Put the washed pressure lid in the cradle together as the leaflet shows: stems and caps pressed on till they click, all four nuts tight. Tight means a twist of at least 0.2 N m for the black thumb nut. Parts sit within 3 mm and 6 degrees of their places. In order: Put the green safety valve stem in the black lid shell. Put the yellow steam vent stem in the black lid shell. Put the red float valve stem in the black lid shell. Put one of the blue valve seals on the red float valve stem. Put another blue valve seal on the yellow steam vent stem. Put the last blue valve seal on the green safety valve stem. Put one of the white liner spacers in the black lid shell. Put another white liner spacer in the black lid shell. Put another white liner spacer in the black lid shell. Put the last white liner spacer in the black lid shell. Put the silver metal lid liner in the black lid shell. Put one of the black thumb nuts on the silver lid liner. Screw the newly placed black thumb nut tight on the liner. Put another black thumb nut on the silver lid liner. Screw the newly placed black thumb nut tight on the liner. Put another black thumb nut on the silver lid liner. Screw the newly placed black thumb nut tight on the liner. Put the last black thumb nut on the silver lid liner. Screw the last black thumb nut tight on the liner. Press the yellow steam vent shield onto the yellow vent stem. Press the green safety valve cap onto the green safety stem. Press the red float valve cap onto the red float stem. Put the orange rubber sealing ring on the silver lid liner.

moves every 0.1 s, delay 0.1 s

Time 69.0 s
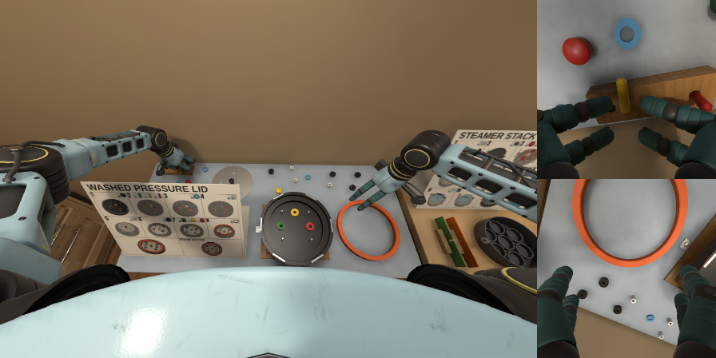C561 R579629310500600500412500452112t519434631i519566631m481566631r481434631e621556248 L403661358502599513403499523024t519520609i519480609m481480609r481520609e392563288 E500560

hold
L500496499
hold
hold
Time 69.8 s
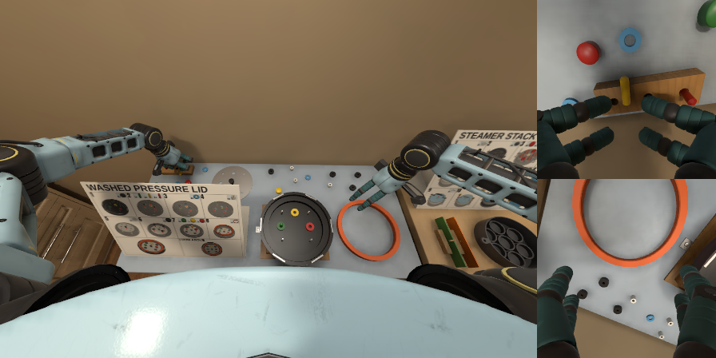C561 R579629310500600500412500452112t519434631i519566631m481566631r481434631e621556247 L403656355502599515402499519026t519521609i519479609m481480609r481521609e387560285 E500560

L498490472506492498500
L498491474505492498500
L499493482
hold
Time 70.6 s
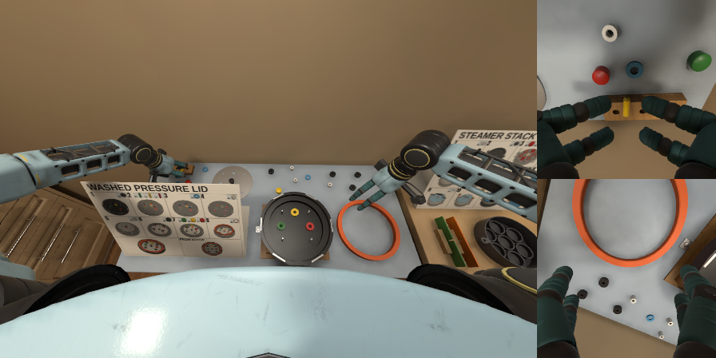C561 R579629310500600500412500452112t519434631i519566631m481566631r481434631e621557248 L402652345502597523400500508026t519521609i519479609m481480609r481521609e378555273 E500560

Lt500505507i500495507m500494507r500505507
Lt500518517i500481518m500480518r500519518
Lt500533521i500466521m500465521r500535521
Lt500536514i500465515m500465515r500535515
Lt500523505i500472505m500472505r500528505
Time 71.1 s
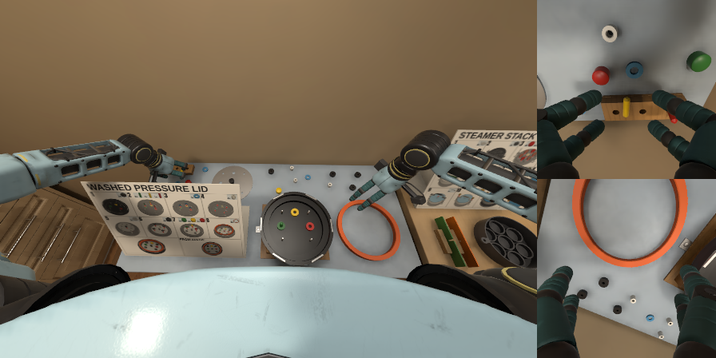C561 R579629310500600500412500452112t519434631i519566631m481566631r481434631e621557248 L402652345502597523400500508049t519533622i519468621m481468621r481532621e378555273 E500560

Lt500513499
Lm500493500
Lt500503500i500498500m500498500r500502500
L500500499t500495500i500507500m500508500r500493500
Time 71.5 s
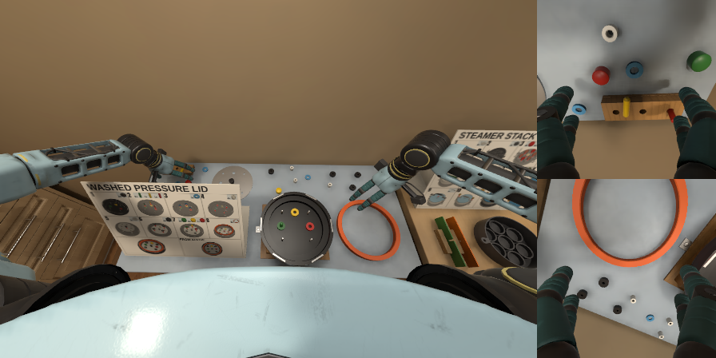C561 R579629310500600500412500452112t519434631i519566631m481566631r481434631e621557248 L402652345502597523400500508112t519565631i519435631m481435631r481565631e378555273 E500560

L500501499501501500500t500487500i500513500m500512500r500487500
L499502499501503500500i500512500m500512500r500488500
L499503499500504500500t500489500i500512500m500512500r500488500
L498505499500505500500t500488500i500512500m500512500r500488500e502500503
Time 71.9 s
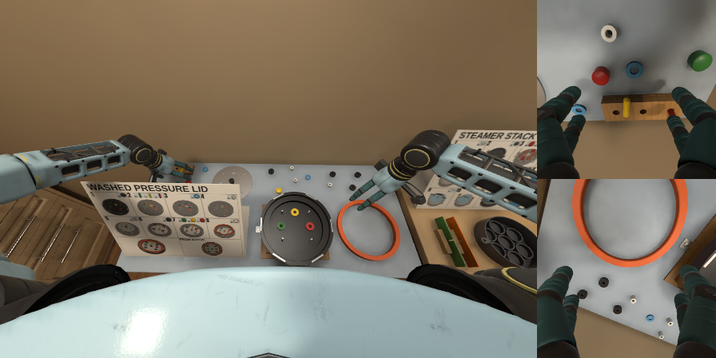C561 R579629310500600500412500452112t519434631i519566631m481566631r481434631e621557248 L402652345502597524400500509094t519555631i519445631m481444631r481555631e378555273 E500560

L499509499t500488500i500512500m500512500r500488500e504501506
L500512498t500488500i500512500m500511500r500488500
L501514498500501500500t500488500i500512500m500512500r500488500
L501514498t500488500i500512500m500512500r500488500
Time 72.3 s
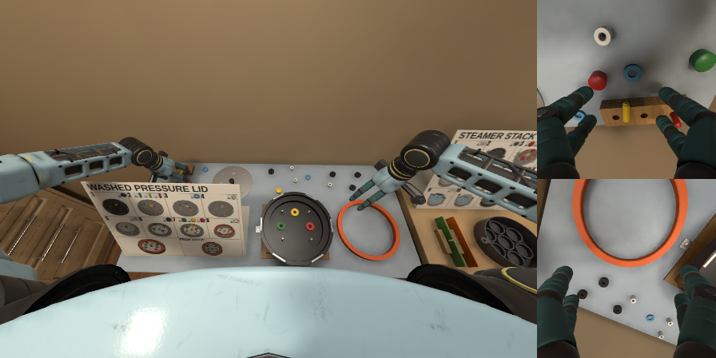C561 R579629310500600500412500452112t519434631i519566631m481566631r481434631e621557248 L401655345503597523401500514067t519541631i519458631m481458631r481542631e378556275 E500560

L500513499t500488500i500512500m500512500r500488500
L500511499t500488500i500512500m500512500r500488500
Lt500488500i500512500m500512500r500488500
Lt500495500i500512501m500511500r500489500
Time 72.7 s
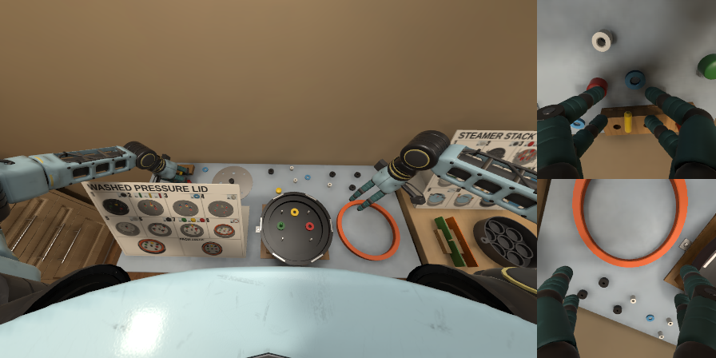C561 R579629310500600500412500452112t519434631i519566631m481566631r481434631e621557248 L402659345504597523401501514040t519525631i519469631m481472631r481528631e379558276 E500560

Lt500495500i500512501m500506500r500494500
L495508500t500498499i500502499m500502499r500498499
Lt500495499i500505499m500504499r500496499
L495507500t500495499i500508498m500506498r500494498
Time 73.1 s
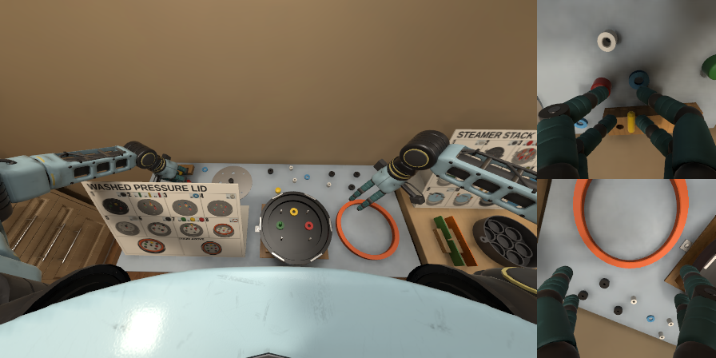C561 R579630311500600500412500452112t519434631i519566631m481566631r481434631e620557249 L402659345505597523401502514029t519518631i519473631m481481631r481519631e379558277 E500560

L496501500t500492497i500515497m500512496r500488496
L496495500t500490496i500522495m500516493r500484493
L497491500t500491496i500521495m500515494r500486494
L499489499t500494498i500513496r500490496
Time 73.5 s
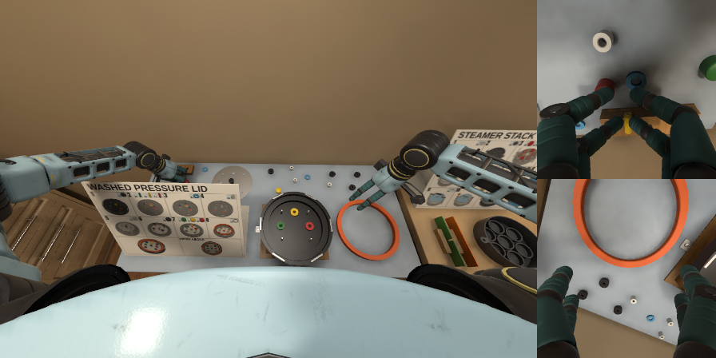C561 R579629310500600500412500452112t519434631i519566631m481566631r481434631e621557248 L402659345504597522401501514010t519509628i519483628m481492627r481508627e379558276 E500560

L500491498t500510505i500495505m500491505r500510505
hold
Lt500508503
Lr500504501
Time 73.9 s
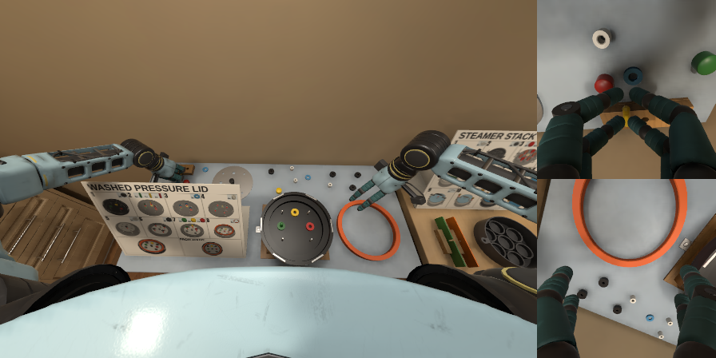C561 R579629310500600500412500452112t519434631i519566631m481566631r481434631e621557248 L402656345503597523401500514009t519513631i519488630m481489630r481511630e379556275 E500560

Lm500498500
Li500499500
hold
hold
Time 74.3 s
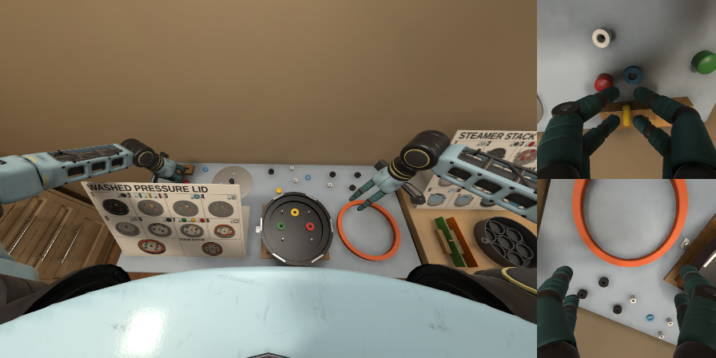C561 R579629310500600500412500452112t519434631i519566631m481566631r481434631e621557248 L402656345503597523401500514014t519515631i519485631m481485631r481515631e379556274 E500560

hold
L499501499500503500500
L498502499500507500500
L498503498501509500500
L498504498501509500500
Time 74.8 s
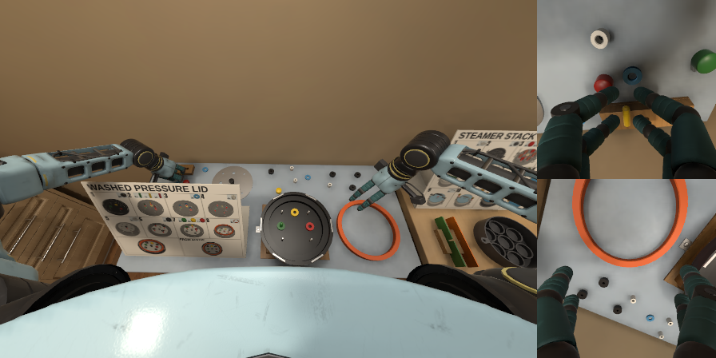C561 R579629310500600500412500452112t519434631i519566631m481566631r481434631e621557248 L401657345504597523401500516015t519515631i519484631m481485631r481515631e379557275 E500560

L498505499500507500500
L499505499
L500505499
L500505499
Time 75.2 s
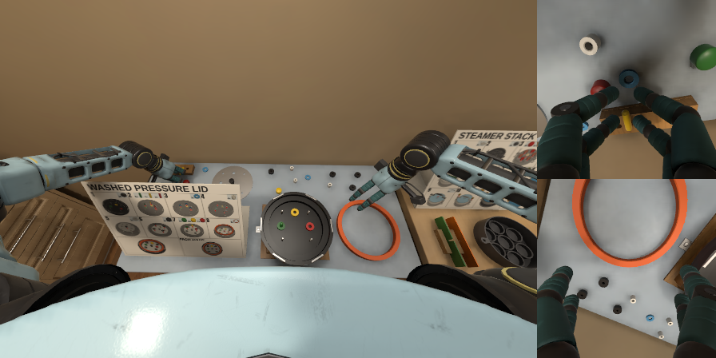C561 R579629310500600500412500452112t519434631i519566631m481566631r481434631e621557248 L401658345506597523403500526015t519515631i519484631m481485631r481515631e379558275 E500560

L500505499
L500504499
hold
L500501499
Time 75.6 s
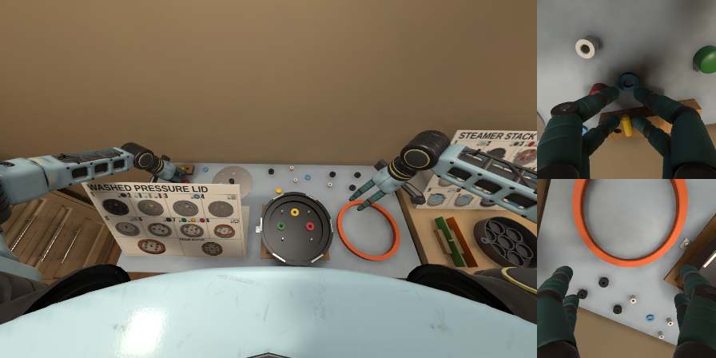C561 R579629310500600500412500452112t519434631i519566631m481566631r481434631e621557248 L401660345506597523404500526015t519515631i519484631m481485631r481515631e379559275 E500560

hold
hold
L501500498500495500500
L502500498500491500500
L502501498500492500500r500501501
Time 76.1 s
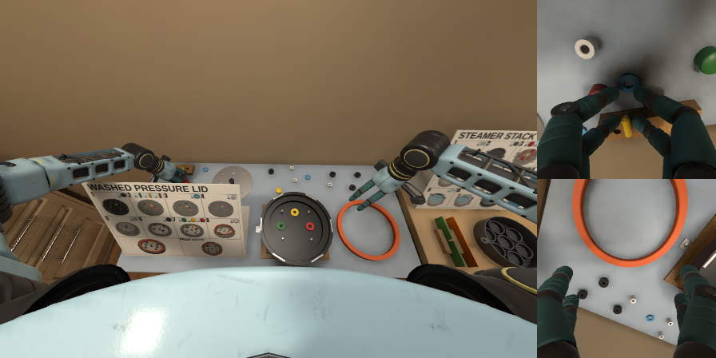C561 R579629310500600500412500452112t519434631i519566631m481566631r481434631e621557248 L401661345506597523403500525015t519515631i519484631m481485631r481515631e380559275 E500560

L502502498
hold
L500500499500499500500
hold
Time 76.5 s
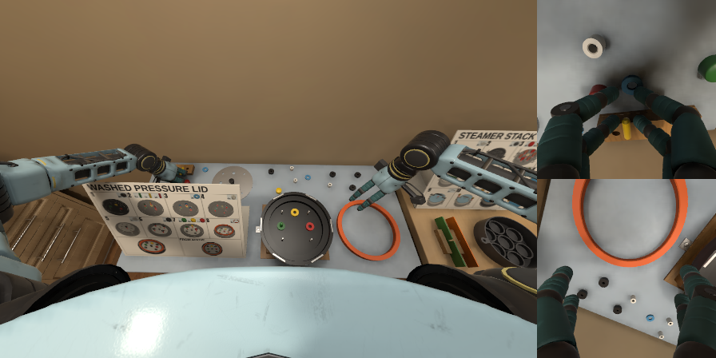C561 R579629310500600500412500452112t519434631i519566631m481566631r481434631e621557248 L401661344504597523402500518015t519515631i519484631m481485631r481516631e380559276 E500560

L500499499
hold
Lr500499499
hold
Li500501500m500501500r500498500
L501500500500496500500t500496499i500507498m500506498r500493498
L502500501500493500500t500496500i500505500m500504500r500496500
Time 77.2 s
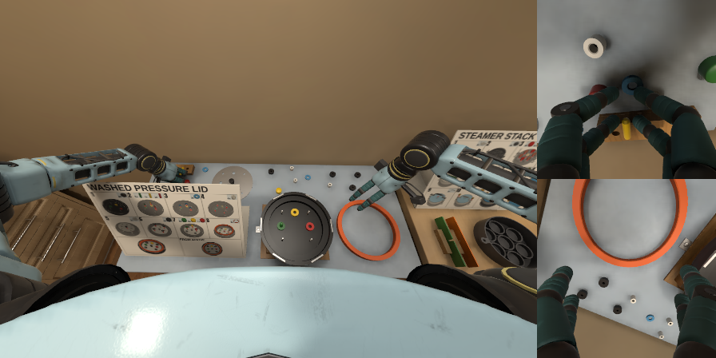C561 R579629310500600500412500452112t519434631i519566631m481566631r481434631e621557248 L401661344504597523402500517015t519515631i519484631m481485631r481515631e380559276 E500560

Lt500496500i500505500m500504500r500496500
Lt500496501i500503501m500498501r500502501
L501499500501499500500t500496500i500504500
Lt500495500i500505500
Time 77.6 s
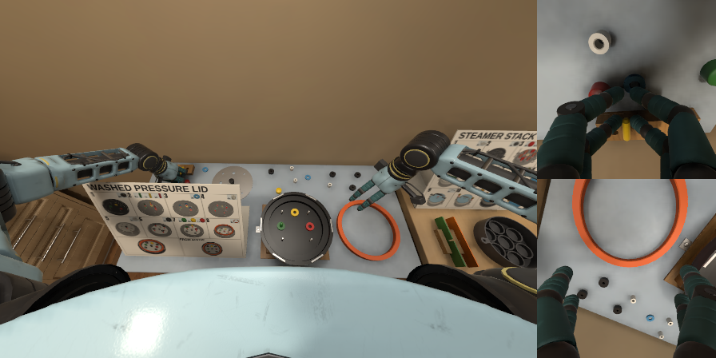C561 R579629310500600500412500452112t519434631i519566631m481566631r481434631e621557248 L402661345503597523401500511004t519510631i519490631m481487631r481512631e380559276 E500560

Lt500499499i500502499m500502499r500498499
Lt500496498i500506497m500508497r500492497
Lt500495497i500508496m500511496r500489496
Lt500495498m500509497r500491497
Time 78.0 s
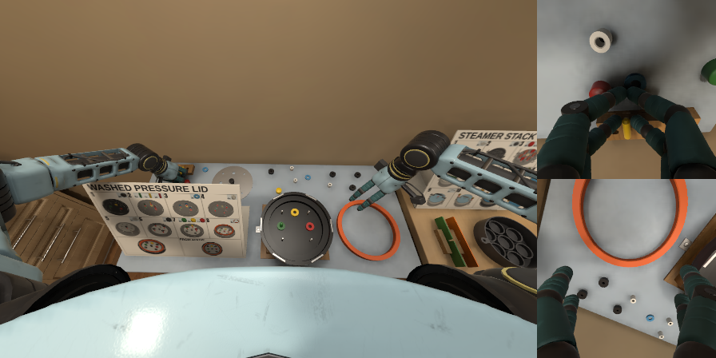C561 R579629310500600500412500452112t519434631i519566631m481566631r481434631e621557248 L402661345503597524401500511000t519507630i519493631m481488631r481512631e380559276 E500560

hold
hold
hold
L500500498t500497499i500505498m500507498r500493498
Lt500502500i500500499m500503499r500497499
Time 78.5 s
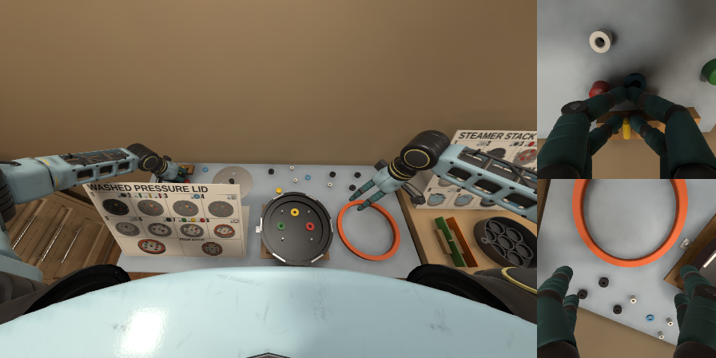C561 R579629310500600500412500452112t519434631i519566631m481566631r481434631e621557248 L402661345503597524401500511000t519506630i519494630m481489631r481511631e380559276 E500560

Lt500506501i500494501m500499500r500502500
L500498499t500507501i500492501m500497500r500503500
Lt500496501i500503501m500500501r500499500e502497505
Lt500495500i500504500m500499500r500499500
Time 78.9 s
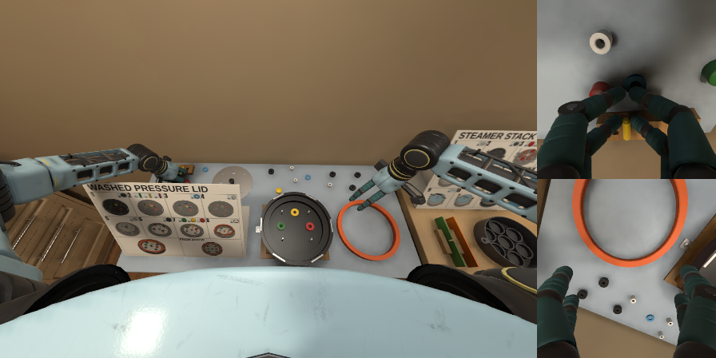C561 R579629310500600500412500452112t519434631i519566631m481566631r481434631e621557248 L402661345503597524401500511006t519511631i519490631m481487631r481513631e380559276 E500560

Lt500494500i500505500r500499500
Lt500498499i500502499m500503499r500497499
Lt500495498i500507497m500510497r500491497
Lt500494497i500509496m500511497r500490497
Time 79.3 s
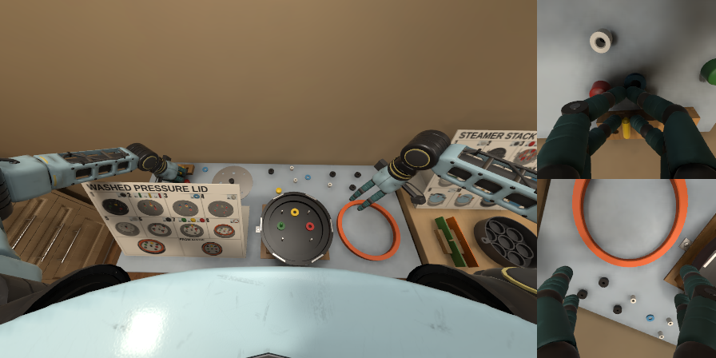C561 R579629310500600500412500452112t519434631i519566631m481566631r481434631e621557248 L402661345503597524401500511000t519507631i519493631m481487631r481512631e380558277 E500560

Lr500491497
hold
hold
hold
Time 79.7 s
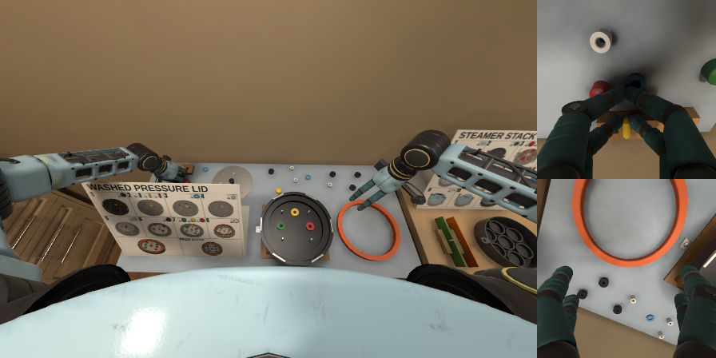C561 R579629310500600500412500452112t519434631i519566631m481566631r481434631e621557248 L402661345503597524401500511000t519505631i519494631m481489631r481511631e380558277 E500560

L500498498t500493497i500511495m500512495r500488495
L499495498499500500500t500493496i500512494m500513494r500487494
L499491498
L500488498i500512494m500513494r500487494
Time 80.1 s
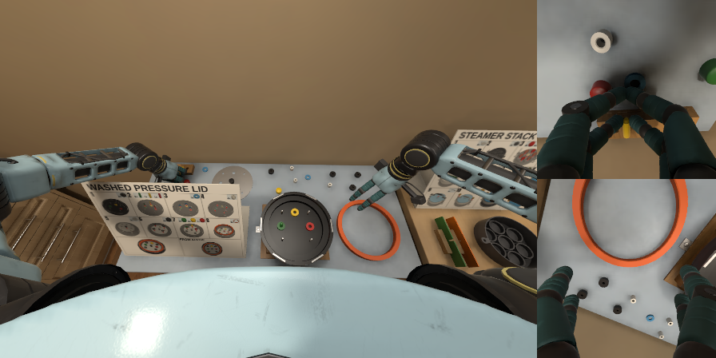C561 R579629310500600500412500452112t519434631i519566631m481566631r481434631e621557248 L402660345503597524401500511000t519505630i519494631m481489631r481511631e380557276 E500560

L500484498t500493497
L500482499
L500486500
hold
